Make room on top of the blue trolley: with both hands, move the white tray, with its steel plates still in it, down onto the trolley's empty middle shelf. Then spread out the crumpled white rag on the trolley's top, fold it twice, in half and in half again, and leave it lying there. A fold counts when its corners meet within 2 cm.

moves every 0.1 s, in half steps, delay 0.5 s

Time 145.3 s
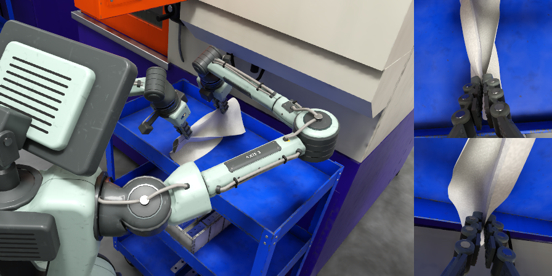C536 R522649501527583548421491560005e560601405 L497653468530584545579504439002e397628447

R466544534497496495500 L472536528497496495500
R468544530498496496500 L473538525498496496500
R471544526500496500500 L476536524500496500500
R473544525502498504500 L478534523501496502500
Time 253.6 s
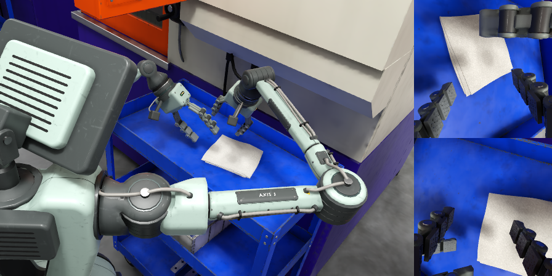C536 R528652485483586549580541457080e570618379 L510658477569571485560432457080e398642444

hold
R513492468498500501536 L481490499497502495536
R526486437496502502500 L461482495494504492500
R529484426 L456478494493504490500
R527486427496502502500e498534440 L458478493493504490500
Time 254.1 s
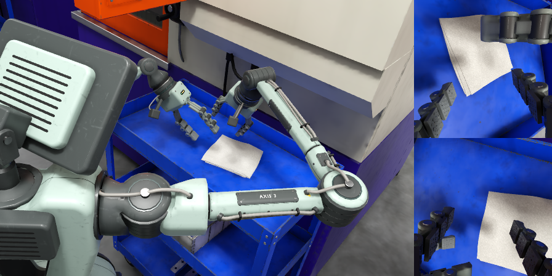C536 R528652484483586548580541457080e570618378 L510658477569571485560433456080e399641444

R527486427 L456480494493506490500
R528484429496502502500 L456478494493506490500
R530486428496502502500 L456478494493506490500e462510502
R529486426496502502500 L458480493494506492500
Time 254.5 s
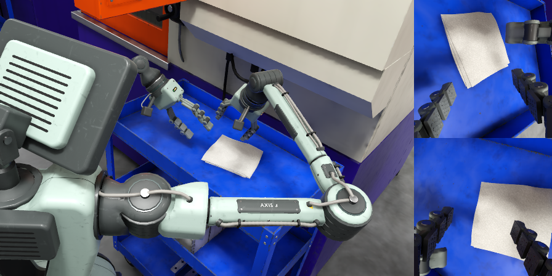C536 R531650476483586548580541455086e571620372 L505655476571568482556429457080e395643445

R529486426495502503500e487532457 L458480493494506492500
R526488432494502501500 L461480493491504491500
R515492460 L476488497
L493496499499502498500
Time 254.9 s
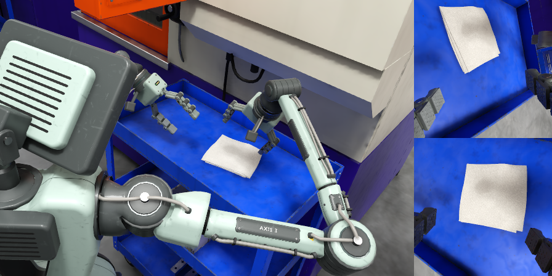C536 R538646459482587547578541453116e570628358 L495650475576561476549423459114e386648445

R502500499
hold
hold
hold
